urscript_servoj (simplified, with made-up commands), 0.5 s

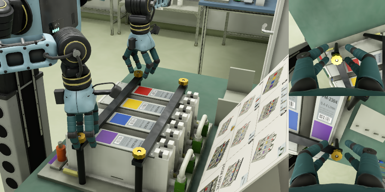R joints 72 88 -70 131 89 -88 111, 367 -321 158, 7 3 -100, 36 -93 0, 38, tips 19 -28 131, 19 27 131, -19 28 131, -19 -28 131. L joints 83 32 -82 122 85 -101 -110, 359 70 158, 4 7 -100, 94 -33 1, 38, tips 19 27 131, 19 -27 131, -19 -28 131, -19 28 131. Torso joints 732. Base. Camera 710 -896 636, -29 82 -49, 94 35 3
right: servoj([1.2567, 1.5444, -1.2226, 2.2860, 1.5551, -1.5294, 1.9378])
right: rq_move(168)
right: set_thumb([0.019, -0.028, 0.131])
right: set_index([0.019, 0.027, 0.131])
right: set_middle([-0.019, 0.028, 0.131])
right: set_ring([-0.019, -0.028, 0.131])
left: servoj([1.4453, 0.5538, -1.4267, 2.1247, 1.4806, -1.7657, -1.9267])
left: rq_move(169)
left: set_thumb([0.019, 0.027, 0.131])
left: set_index([0.019, -0.027, 0.131])
left: set_middle([-0.019, -0.028, 0.131])
left: set_ring([-0.019, 0.028, 0.131])
set_torso([0.732])
set_base([0.000, 0.000, 0.0000])

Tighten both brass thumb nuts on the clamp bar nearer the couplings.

right: servoj([1.2412, 1.5482, -1.1957, 2.2880, 1.6559, -1.5597, 0.6353])
right: rq_move(166)
right: set_thumb([0.018, -0.028, 0.131])
left: servoj([1.4923, 0.5514, -1.4611, 2.1106, 1.6121, -1.7181, -0.6171])
left: rq_move(167)
left: set_thumb([0.019, 0.028, 0.131])
left: set_index([0.019, -0.028, 0.131])
left: set_middle([-0.019, -0.027, 0.131])
left: set_ring([-0.019, 0.027, 0.131])
set_torso([0.729])
set_base([0.000, 0.000, -0.0002])
